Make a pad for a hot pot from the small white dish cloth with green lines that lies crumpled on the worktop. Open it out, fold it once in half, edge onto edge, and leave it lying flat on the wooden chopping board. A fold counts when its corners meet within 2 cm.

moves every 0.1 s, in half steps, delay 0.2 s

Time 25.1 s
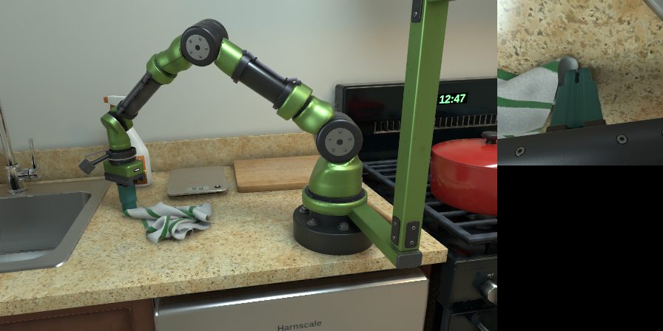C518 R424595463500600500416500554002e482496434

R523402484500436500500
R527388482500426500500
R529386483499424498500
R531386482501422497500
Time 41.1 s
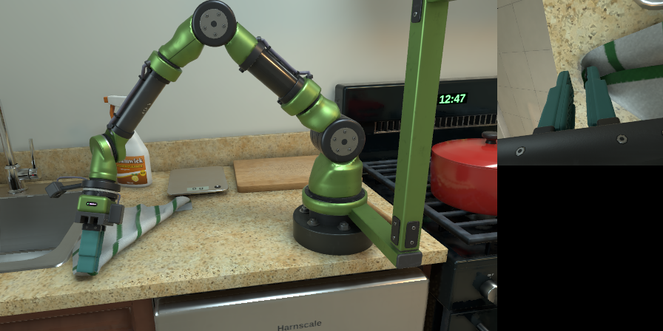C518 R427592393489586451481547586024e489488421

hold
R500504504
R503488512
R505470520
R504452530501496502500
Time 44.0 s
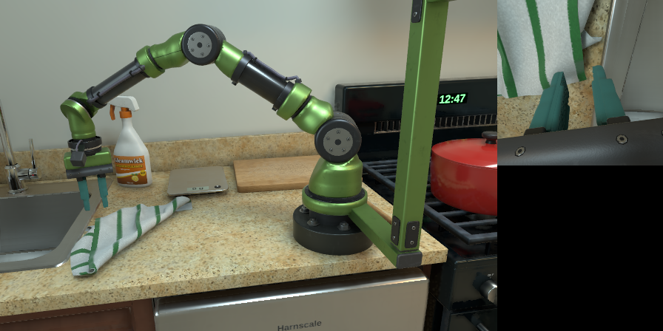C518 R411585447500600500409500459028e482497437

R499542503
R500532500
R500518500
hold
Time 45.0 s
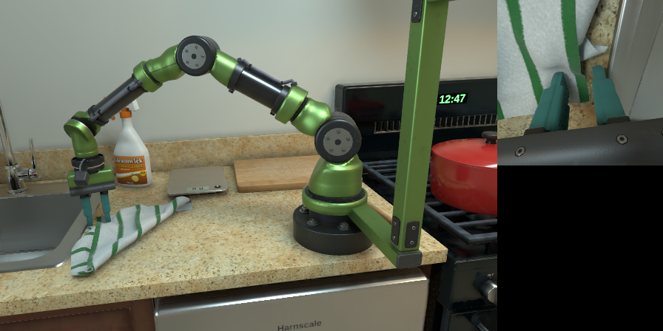C518 R411595448501600500409501459025e479502438

hold
R499506498498500501495
hold
R499506498500500500496
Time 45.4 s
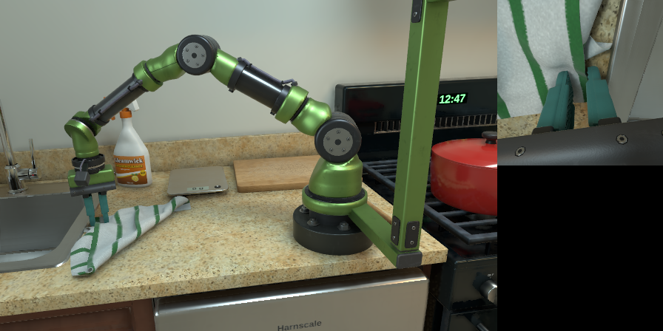C518 R411595448500600500409500459014e479501437

hold
R502506499500500500497
R502506499
R500506500500500500497
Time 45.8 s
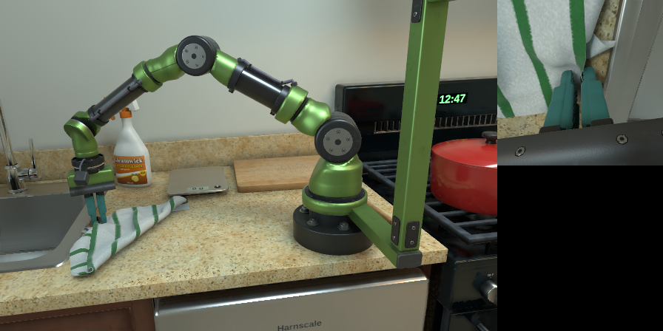C518 R411595448500600500409500459005e479501437

hold
hold
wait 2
R502506499501500502505
hold
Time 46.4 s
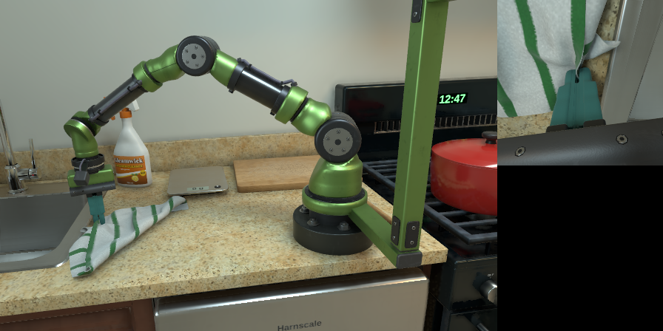C518 R411595448501600500409501459002e479502438

R499506498
hold
hold
hold
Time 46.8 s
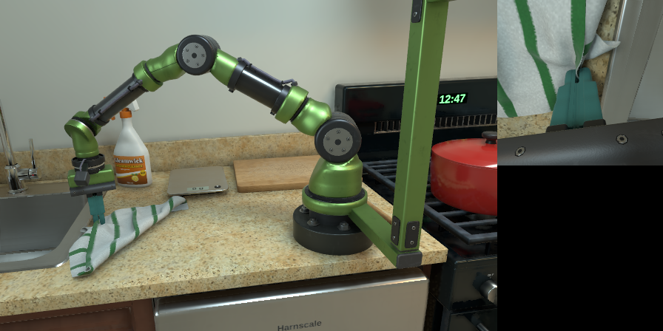C518 R411595448500600500409500459002e479501437

R512490493500506500500
R524468486502514499500
R538440478503522501500
R550420471504530500500
R559416466504534500500e565428472
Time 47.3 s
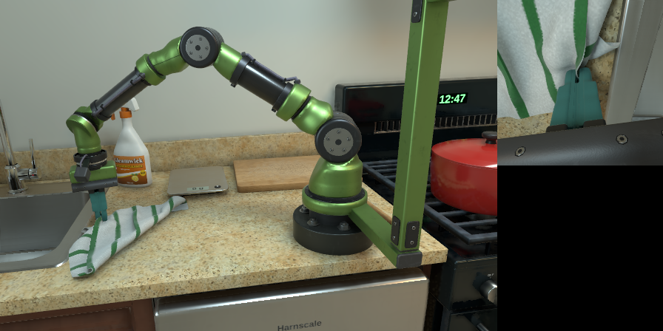C518 R414591446500600501406501466002e481498436

R568420462506536499500e569432471
R577432457511542498500
R582444454514548501500
R589460450520552502500
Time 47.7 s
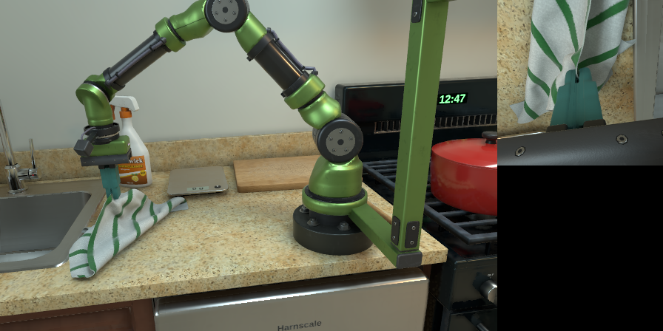C518 R427573438500600505400501490002e494482430

R593474448523554503500
R596490446523556503500
R596502446523556503500
R594512450524552505500
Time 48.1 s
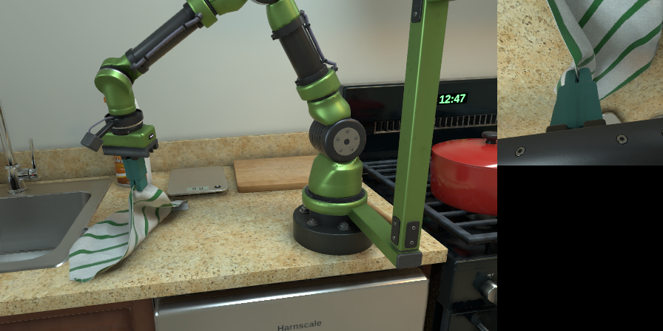C518 R446566428502598519404497528002e511472421

R588522453522546506500
R579532456520538507500
R574540459518532508500
R568546462517530509500
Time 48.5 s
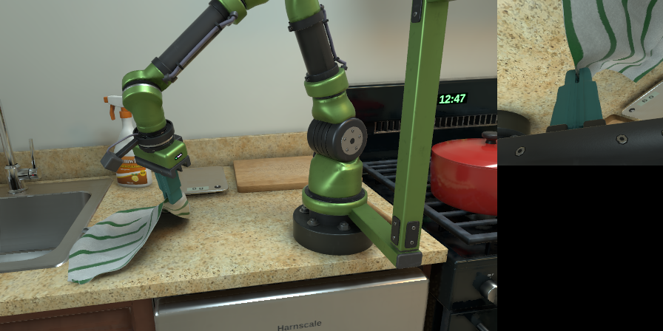C518 R466569417507594533420486559002e521469416

R563550466516528507500
R549542474513522506500
R537532481509516504500
R532528484506514503500e506512455
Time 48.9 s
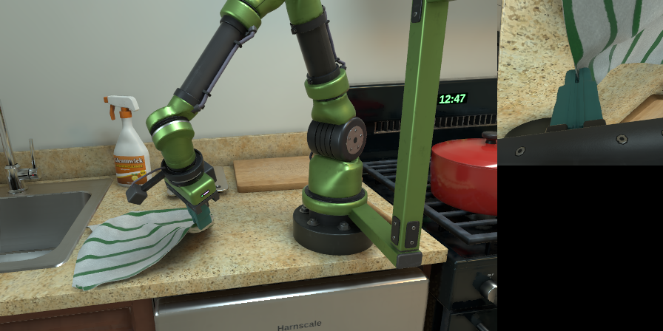C518 R480579409510590543435473571002e521470410

R530526485506514503500e523518431
R529526483507514505500e533524421
R531528482509514504500e535528422
R524520486506510503500e528522444
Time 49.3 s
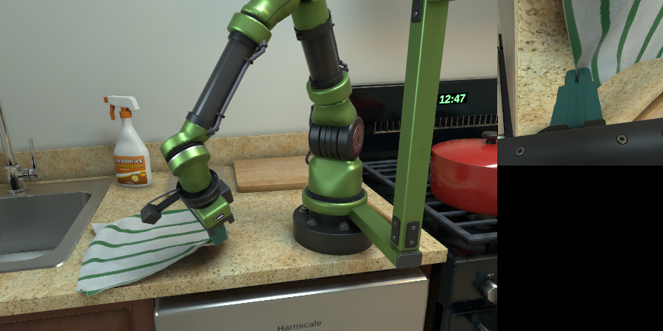C518 R487585406512587547443467576002e522473399

R510508494
hold
hold
hold
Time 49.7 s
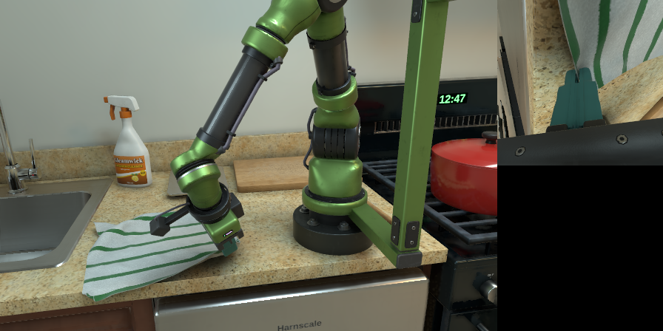C518 R491589404513586550448463577002e528477388

hold
R501514495501494497500e490506494
R505526488499488494500e482510492
R504520491e485508495
R500506496499496498500
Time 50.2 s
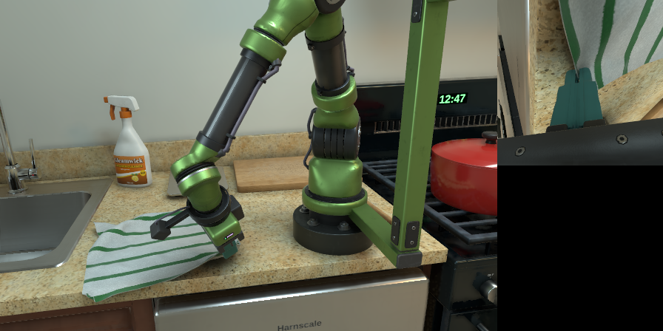C518 R491591403513585550444465575002e526478387

hold
R500500500
R500500500500500500526
hold
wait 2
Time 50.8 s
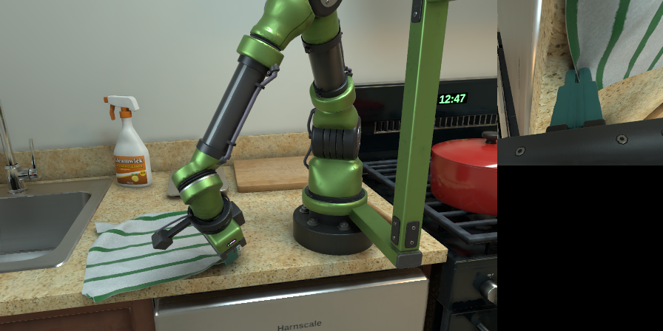C518 R491592402513586550442465574002e525479387

hold
hold
hold
hold
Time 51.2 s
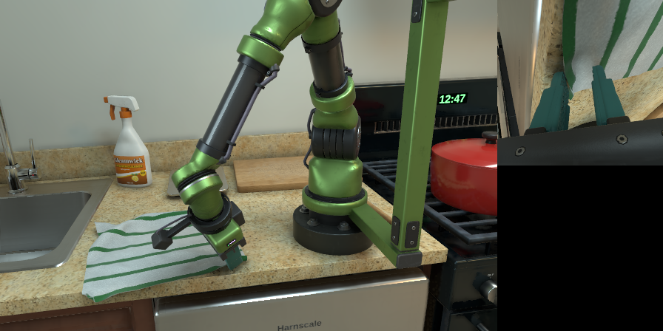C518 R491592402513586550442465574028e525479387

R502496499
R498482492500496500500e503488517
R493464483500490500500e506478534
R484450481498480497500e507472547
R477446488497470495500e506472554
